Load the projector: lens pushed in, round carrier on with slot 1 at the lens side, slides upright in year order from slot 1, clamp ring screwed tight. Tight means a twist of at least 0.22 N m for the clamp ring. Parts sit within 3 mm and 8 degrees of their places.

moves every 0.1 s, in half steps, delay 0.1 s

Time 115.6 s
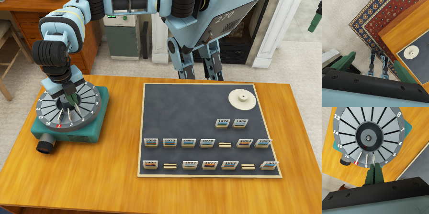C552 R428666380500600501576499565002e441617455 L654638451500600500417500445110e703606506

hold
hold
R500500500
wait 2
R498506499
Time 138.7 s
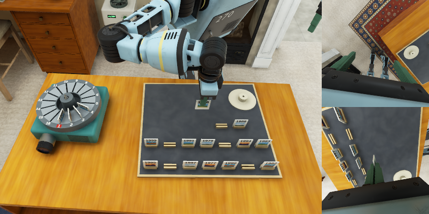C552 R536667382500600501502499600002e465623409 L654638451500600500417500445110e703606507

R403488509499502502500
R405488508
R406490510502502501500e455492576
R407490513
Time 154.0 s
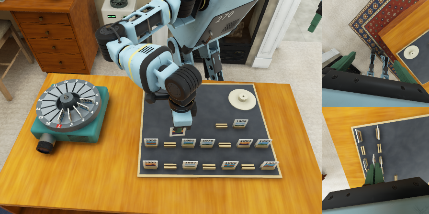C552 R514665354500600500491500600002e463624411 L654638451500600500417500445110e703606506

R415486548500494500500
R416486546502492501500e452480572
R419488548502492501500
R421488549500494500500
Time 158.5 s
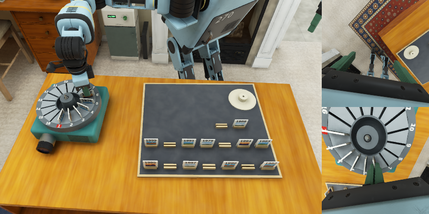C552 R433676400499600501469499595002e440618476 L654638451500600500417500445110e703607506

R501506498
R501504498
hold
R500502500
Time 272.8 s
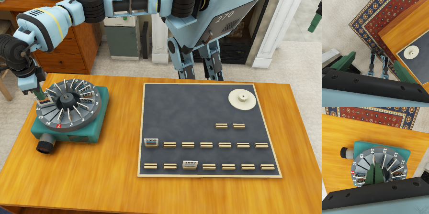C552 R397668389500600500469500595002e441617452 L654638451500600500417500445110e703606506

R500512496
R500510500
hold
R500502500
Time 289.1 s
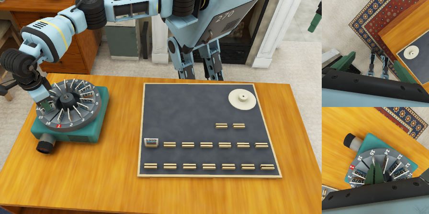C552 R401675382500600501435499576002e442620447 L654638451500600500417500445110e703606507

R500508500
R497506501
hold
hold
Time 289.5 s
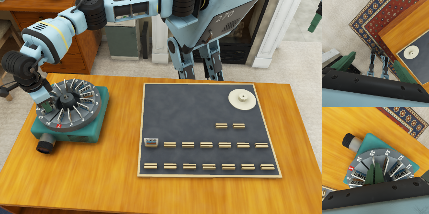C552 R401677382500600501435499576002e442620447 L654638451500600500417500445110e703606507

hold
hold
R500500500500500500514
R500500500500500500508
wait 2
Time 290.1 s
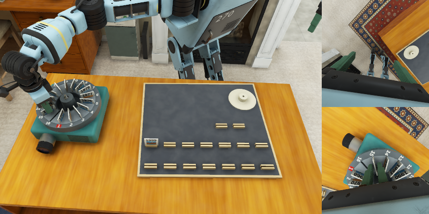C552 R401677382500600500435500576010e442620447 L654638451500600500417500445110e703606507

hold
hold
R500490500
R500480500
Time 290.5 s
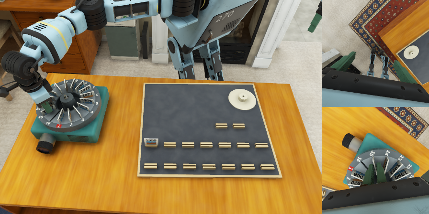C552 R401677382500600501435500576010e442620447 L654638451500600500417500445110e703606507

R504464497
R509450495500502500500
R523448493500504500500e500490504
R540454490500508500506
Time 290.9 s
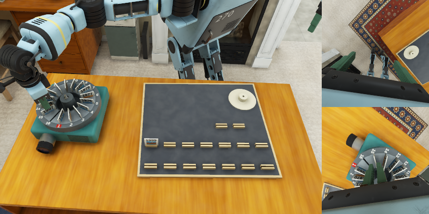C552 R402670381500600500436500577010e442618447 L654638451500600500417500445110e703606507

R562470486500514500500
R580486481500518500500
R588498478500520500500
R592504475500520500500e499508502
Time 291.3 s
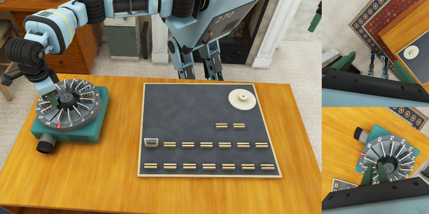C552 R414663379499600500443499582016e442616450 L654638451500600500417500445110e703606506

R592508475501520498500
R590508474501520498500
R589508476501520498504
R591510477498520499500
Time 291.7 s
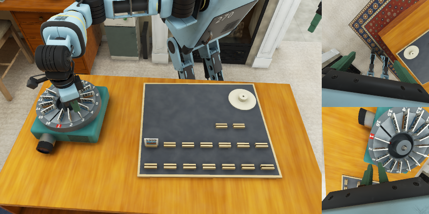C552 R434664374499600501456499590016e442617450 L654638451500600500417500445110e703607506

R591512477498520499500e505508480
R593516478501520498500
R593520478501518498500
R590522479500518500500
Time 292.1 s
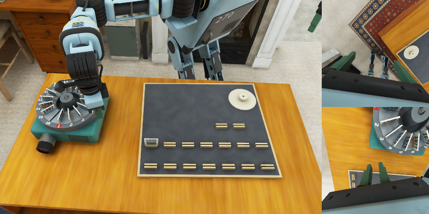C552 R454667369500600500470500596020e443618445 L654638451500600500417500445110e703607506

R588522478500520500503
R590522479500520500500
R591522477498520499495
R588522478498518499500
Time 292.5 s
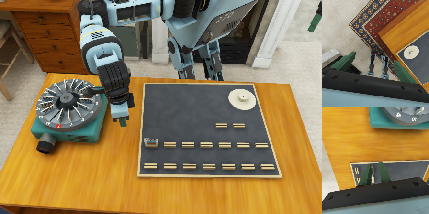C552 R473672364499600501484499599023e446619436 L654638451500600500417500445110e703607506

R578530480500516500500
R569538482501514498500
R548546488501512498500
R530548492
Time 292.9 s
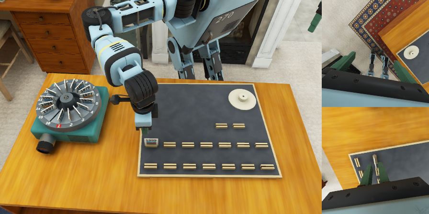C552 R491678360500600501497499600018e452621426 L654638451500600500417500445110e703607506

R512542497
R503530499
R498516499
hold
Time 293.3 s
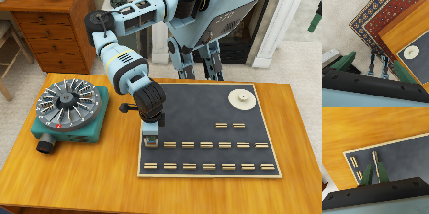C552 R494687359500600501500499600018e453622423 L654638451500600500417500445110e703607506

hold
hold
R498508504500502500503
R495518506497502501495
R496524505
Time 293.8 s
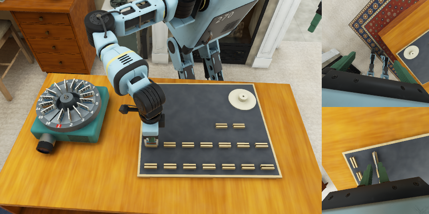C552 R494688359500600501500499600021e453622423 L654638451500600500417500445110e703607506

R496524503500502500494
R498520499
R500514500500500500500
R500508500
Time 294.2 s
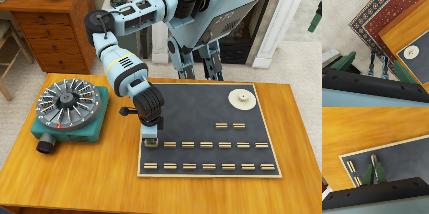C552 R493693360500600500501500600011e453622424 L654638451500600500417500445110e703607506

R500502500
hold
R500500500500500500489
R500500500
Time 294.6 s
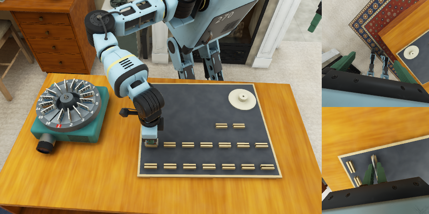C552 R493694360500600500501500600011e453622424 L654638451500600500417500445110e703607506

hold
hold
hold
hold
R499490502
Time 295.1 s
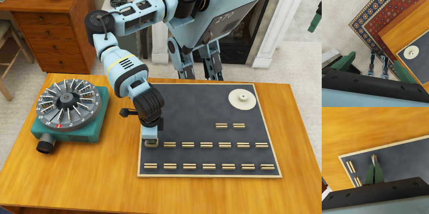C552 R493694360500600499501501600002e453622424 L654638451500600500417500445110e703607506

R497478501
R497458501
R500440500
R497426501500502500500
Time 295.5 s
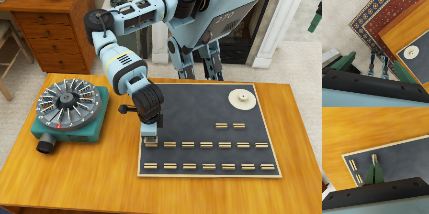C552 R493687360500600500501500600002e453621424 L654638451500600500417500445110e703607506

R492422503500504500500
R485430504500510500500
R477444507502516501500e492502512
R466460510502524501500
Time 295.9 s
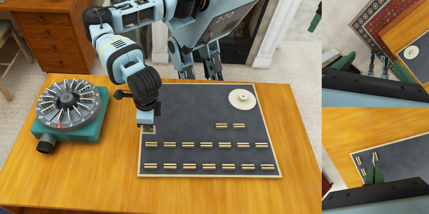C552 R491672361500600500506500600002e451620427 L654638451500600500417500445110e703607506

R456474512500530500500
R449478513500534500500
R446480512500536500500
R447482508500536500500e487502527
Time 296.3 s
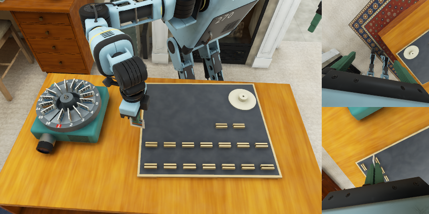C552 R481666363500600500529500596002e449619432 L654638451500600500417500445110e703607506

R449484509500534500500
R448486511500534500500
R448486511500536500500
R448486511500536500500
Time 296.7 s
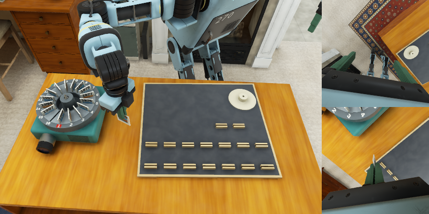C552 R470662365500600500553500585002e446619437 L654638451500600500417500445110e703607506

R448484511500534500500
R448484511500534500500e492504516
R450486512502534501500
R448490511501536503500
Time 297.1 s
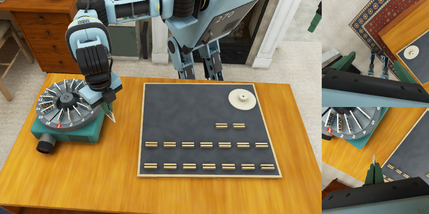C552 R459659367501600500573500568002e444619441 L654637451500600500417500445110e703606506

R448494511501536503500
R447492508500534500500
R447494508500534500500
R446496510500536500500
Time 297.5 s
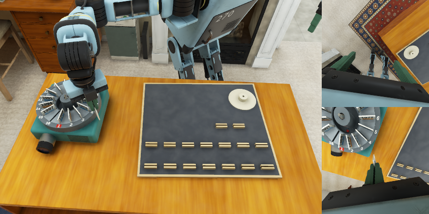C552 R446657370500600501590500544002e443618445 L654638451500600500417500445110e703606507

R448498511500536500500
R449498513499534502500
R448498515499534502500
R449498513500536500500
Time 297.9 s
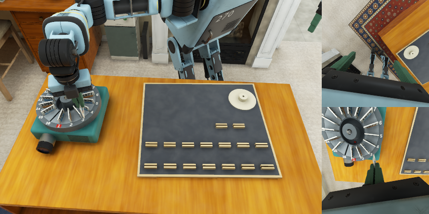C552 R436657372500600501598500522002e442617447 L654638451500600500417500445110e703606507

R450498512500536500500
R451498510500534500500
R449500509500534500500
R448500511499536502500
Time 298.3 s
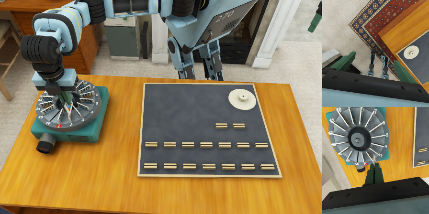C552 R425656375501600501600499495002e442616448 L654638451500600500417500445110e703606507

R448498511499536502500
R448500511500534500500
R453504511500532500500
R459516511499530502500
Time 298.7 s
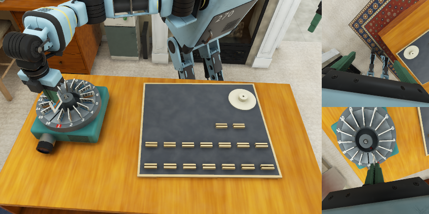C552 R414657377501600500595499469002e443615447 L654638451500600500417500445110e703606507

R466528510499524502500
R476540504500514500500
R487546500500508500500
R494540499
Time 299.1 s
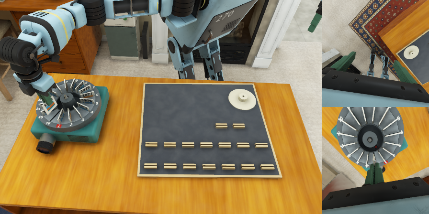C552 R408663378500600500590500455002e443616446 L654638451500600500417500445110e703606507

R497528501
R499512502500500500500
hold
R500500500
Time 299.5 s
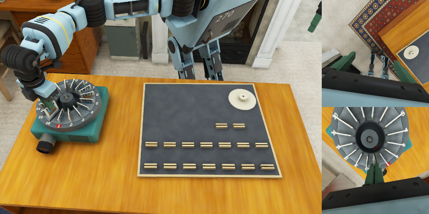C552 R407668378500600500589500454002e443617447 L654638451500600500417500445110e703606507

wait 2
R499506497
R500510496
R500508496
R499506497
